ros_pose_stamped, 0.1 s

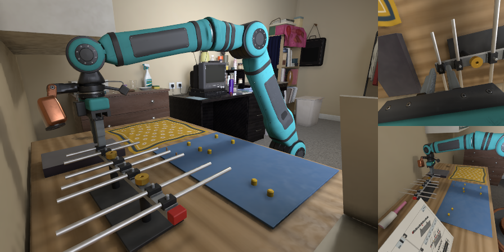R 854 -328 120, 0 0 -100, 19 98 0, 26. Base. Camera 1112 200 303, -75 -60 -27, -62 79 -3
pose: {position: {x: 0.8538, y: -0.3279, z: 0.1200}, orientation: {x: -0.095, y: -0.995, z: -0.001, w: 0.001}}
gripper: {position: 0.0257}
base: {forward: 0.0000, left: 0.0000, turn_left: 0.000}

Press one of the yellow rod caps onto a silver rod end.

pose: {position: {x: 0.8239, y: -0.3238, z: 0.1525}, orientation: {x: -0.095, y: -0.995, z: 0.000, w: 0.000}}
